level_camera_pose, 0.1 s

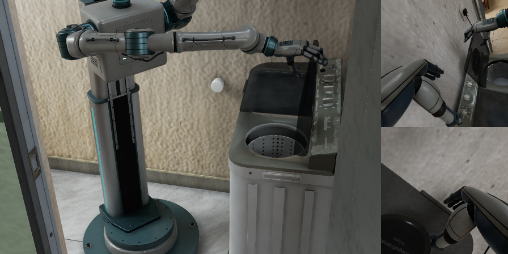R 352 869 1656, 60 79 -13, 77 -61 -17, 77, tips 15 1 122, 21 94 122, 4 94 123, -12 94 120, -28 94 102. L 385 722 1957, 0 100 0, -56 0 83, 93, tips 15 10 122, 21 -103 119, 4 -105 123, -13 -106 119, -28 -102 98. Camera 1952, -2 55 84, 100 4 0
R588717664560579487577439483077t500500500i500500500m500500500r500500500l500500500 L596680739500600500444500583093t500500500i500500500m500500500r500500500l500500500

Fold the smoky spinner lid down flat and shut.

R590723663560579487577439483077l500501499
